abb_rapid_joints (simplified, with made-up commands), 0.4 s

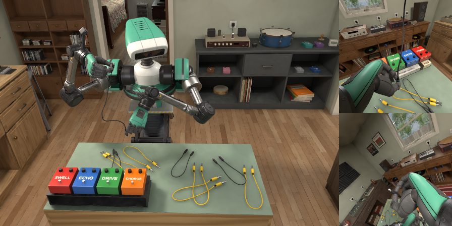R joints 89 35 -26 97 83 -75 82, 505 -68 550, 1 95 -32, 100 -1 0, 0, tips 17 35 106, 19 55 108, 7 45 63, -10 43 56, -22 41 51. L joints 70 24 -49 111 51 -86 73, 497 -51 230, -6 -50 -87, -100 7 3, 0, tips 16 -37 123, 16 -58 124, 7 -44 64, -10 -42 56, -22 -41 51. Torso joints 259. Base. Camera 1553 226 992, -85 -6 -53, -5 100 -3
T_ROB_R: MoveAbsJ [88.9,35.2,-25.7,97.1,83.0,-75.3,82.0], v10, fine, tool0;
T_ROB_R: g_MoveTo 0.1;
T_ROB_R: Set_thumb [17.5,34.6,106.0];
T_ROB_R: Set_index [18.7,54.7,107.7];
T_ROB_R: Set_middle [6.6,44.7,62.8];
T_ROB_R: Set_ring [-9.9,42.6,55.8];
T_ROB_R: Set_little [-22.1,41.4,51.0];
T_ROB_L: MoveAbsJ [70.0,24.1,-48.9,110.8,50.9,-85.7,73.3], v10, fine, tool0;
T_ROB_L: g_MoveTo 0.0;
T_ROB_L: Set_thumb [15.7,-36.9,123.1];
T_ROB_L: Set_index [16.5,-57.6,124.1];
T_ROB_L: Set_middle [6.7,-44.5,63.8];
T_ROB_L: Set_ring [-10.2,-42.1,56.3];
T_ROB_L: Set_little [-22.3,-41.5,51.0];
Set_torso [259.5];
Set_base [0.0,0.0,0.0];

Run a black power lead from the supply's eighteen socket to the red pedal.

T_ROB_R: MoveAbsJ [77.0,41.0,-23.5,105.6,83.6,-72.8,77.9], v200, fine, tool0;
T_ROB_R: g_MoveTo 0.0;
T_ROB_R: Set_thumb [18.2,41.2,102.4];
T_ROB_R: Set_index [19.8,47.5,103.3];
T_ROB_R: Set_middle [6.6,44.8,62.7];
T_ROB_R: Set_ring [-10.0,42.8,55.4];
T_ROB_R: Set_little [-21.4,40.6,51.9];
T_ROB_L: MoveAbsJ [82.3,24.2,-49.7,103.1,62.3,-94.7,46.9], v150, fine, tool0;
T_ROB_L: Set_thumb [16.6,-47.4,119.6];
T_ROB_L: Set_index [18.0,-48.0,120.7];
T_ROB_L: Set_middle [6.7,-44.4,63.6];
T_ROB_L: Set_ring [-10.2,-42.0,56.8];
T_ROB_L: Set_little [-22.0,-41.5,50.9];
